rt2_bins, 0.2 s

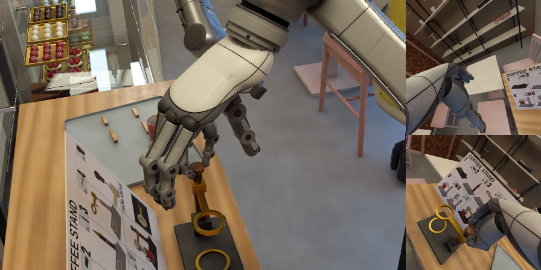R 475 -245 195, 0 0 -100, 100 4 0, 26, tips 15 29 134, 25 71 136, 7 72 135, -11 43 71. L 664 94 505, 0 0 -100, -100 0 0, 104, tips 9 10 133, 25 -112 135, 7 -113 135, -11 -113 131. Base. Camera 922 519 899, -42 -69 -58, -83 56 -7

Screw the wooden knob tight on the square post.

0 128 128 128 127 128 130 232 127 129 127 128 128 127 128 128 127 128 128 128 128 128 128 128 128 128 0 128 128 128 128 128 128 128 128 128 128 128 128 128 128 128
